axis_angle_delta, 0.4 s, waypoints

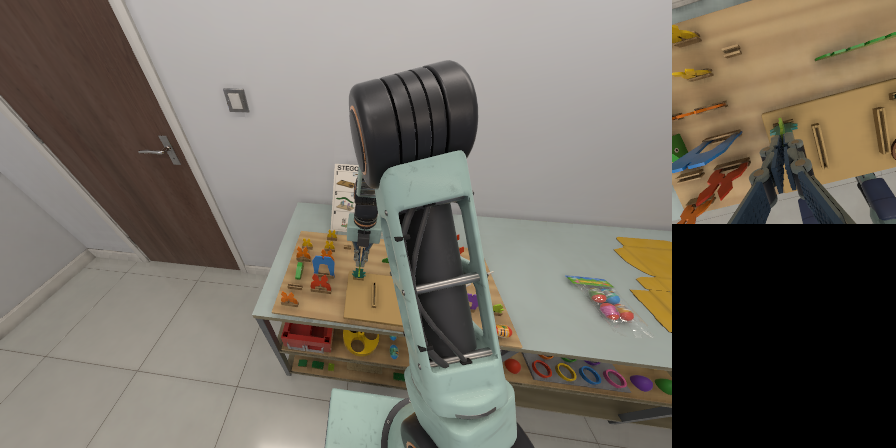R 473 120 135, 1 0 -100, -2 -100 0, 3. Base. Camera 2 145 736, 73 9 -68, 12 -99 0

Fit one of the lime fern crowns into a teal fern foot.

position: 0.0 0.0 -1.0; rotation: 0.30 -0.93 -0.22 0.1; gripper: 0.0
base: 0.0 0.0 0.0
